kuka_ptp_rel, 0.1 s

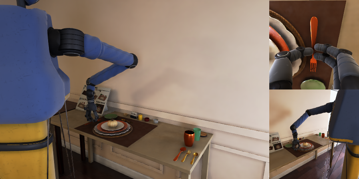R joints 76 38 -112 103 -66 -17 102, 640 -214 39, -3 -4 -100, 62 78 -5, 1, tips 0 -14 159, 15 10 159, -15 9 159. Torso joints 869. Base. Camera -981 -546 676, 98 -3 -21, -3 -100 0

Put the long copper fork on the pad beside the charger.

PTP_REL {A1 -0.55, A2 -0.21, A3 -0.01, A4 -0.57, A5 0.39, A6 -0.26, A7 -0.39}
GRIP(0.0)
